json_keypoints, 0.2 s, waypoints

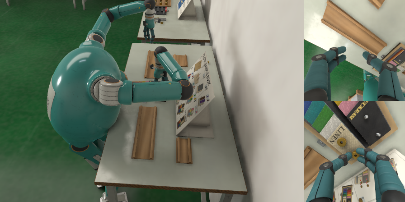R 389 7 911, 1 -1 -100, 89 45 0, 10, tips 0 -14 145, 12 12 145, -12 14 146. L 449 380 1043, 0 0 -100, 13 -99 0, 40, tips 0 29 145, 12 -28 146, -12 -28 146. Base. Camera -58 -1113 1813, 26 72 -64, 94 -33 1
{"right": {"points": [388.6, 7.4, 1031.5, 375.9, 0.1, 911.5, 402.6, 13.5, 911.5], "thumb": [0.0, -13.7, 145.3], "index": [11.5, 12.3, 145.3], "middle": [-11.5, 14.4, 146.2]}, "left": {"points": [450.0, 380.8, 1162.5, 453.3, 350.7, 1042.6, 445.7, 410.1, 1042.5], "thumb": [0.0, 29.2, 145.5], "index": [11.5, -27.8, 146.4], "middle": [-11.5, -27.8, 146.5]}, "base": [0.0, 0.0, 0.000]}

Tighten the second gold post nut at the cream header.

{"right": {"points": [388.9, 7.6, 1033.5, 379.3, 6.5, 913.5, 399.3, 7.1, 913.5], "thumb": [0.0, -6.2, 142.8], "index": [11.5, 9.4, 144.3], "middle": [-11.5, 7.8, 144.1]}, "left": {"points": [448.5, 380.6, 1163.1, 452.4, 350.8, 1043.2, 444.9, 409.9, 1043.0], "thumb": [0.0, 28.7, 146.0], "index": [11.5, -27.4, 146.3], "middle": [-11.5, -28.0, 146.4]}, "base": [0.3, -0.2, -0.001]}
